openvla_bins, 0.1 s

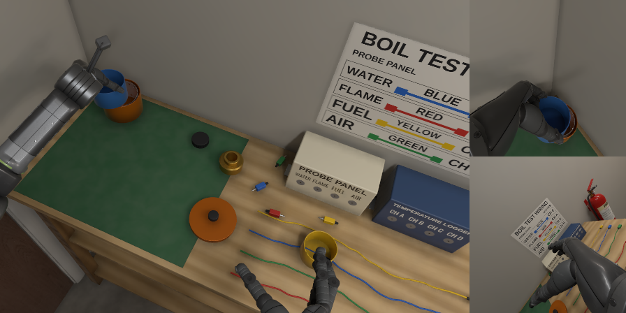R 68 153 543, -23 -70 68, 97 -12 20, 96, tips 15 -12 123, 21 106 124, 4 106 125, -13 107 122, -28 104 102. L -336 -198 990, 29 5 95, 81 51 -28, 59, tips 15 5 125, 15 -94 127, 6 -44 64, -10 -42 56, -22 -41 51. Base. Camera 887, 7 -56 -82

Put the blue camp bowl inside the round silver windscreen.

128 128 128 128 128 128 255 128 128 128 128 128 128 128 128 128 128 128 128 128 128 128 131 124 135 128 132 134 119 128 128 128 128 128 128 128 128 128 128 128 128 128 128 128 128 128 128
